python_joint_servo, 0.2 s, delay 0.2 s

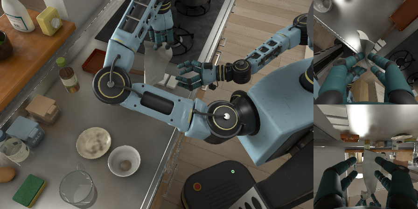R joints 76 20 -105 121 -11 -44 -2, 389 176 156, 49 83 -26, -86 51 0, 39, tips 19 -28 131, 19 28 131, -19 28 131, -19 -28 131. L joints 106 57 -74 105 -73 115 51, 421 251 317, 0 0 -100, 100 -4 0, 2, tips 19 8 131, 19 -9 131, -19 -20 131, -19 20 132. Torso joints 708. Camera -155 494 895, 51 -21 -83, -37 -93 0
right.servo_j([1.319, 0.348, -1.829, 2.109, -0.183, -0.776, -0.029])
right.gripper.move(0.039)
right.move_thumb(0.019, -0.028, 0.131)
right.move_index(0.019, 0.028, 0.131)
right.move_middle(-0.019, 0.028, 0.131)
right.move_ring(-0.019, -0.028, 0.131)
left.servo_j([1.845, 0.992, -1.290, 1.829, -1.267, 2.015, 0.889])
left.gripper.move(0.002)
left.move_thumb(0.019, 0.008, 0.131)
left.move_index(0.019, -0.009, 0.131)
left.move_middle(-0.019, -0.020, 0.131)
left.move_ring(-0.019, 0.020, 0.132)
torso.move(0.708)

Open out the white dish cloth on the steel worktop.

right.gripper.move(0.040)
right.move_index(0.019, 0.028, 0.132)
right.move_middle(-0.019, 0.028, 0.132)
right.move_ring(-0.019, -0.028, 0.132)
left.servo_j([1.873, 0.989, -1.317, 1.801, -1.276, 2.012, 0.506])
left.gripper.move(0.001)
left.move_thumb(0.019, 0.007, 0.130)
left.move_index(0.019, -0.007, 0.130)
left.move_middle(-0.019, -0.019, 0.132)
left.move_ring(-0.019, 0.019, 0.132)
